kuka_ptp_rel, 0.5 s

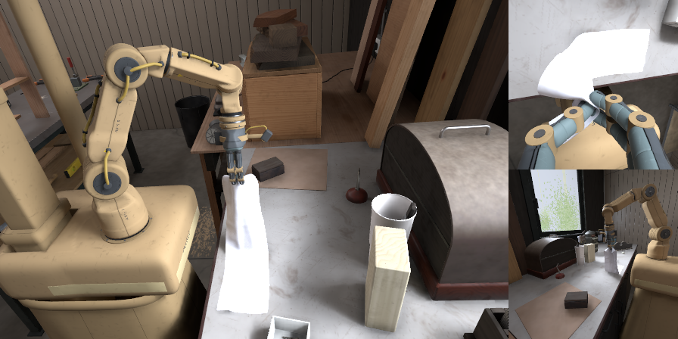R joints -28 19 99 -39 83 100, 326 82 211, 0 -28 -96, 1 -96 28, 0, tips 0 -7 122, 10 3 124, -10 3 123. Torso joints 526. Camera 436 -550 644, -9 84 -54, 99 5 -9

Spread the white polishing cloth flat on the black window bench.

PTP_REL {A1 -6.37, A2 17.98, A3 0.10, A4 17.72, A5 -28.19, A6 13.37}
GRIP(0.3)
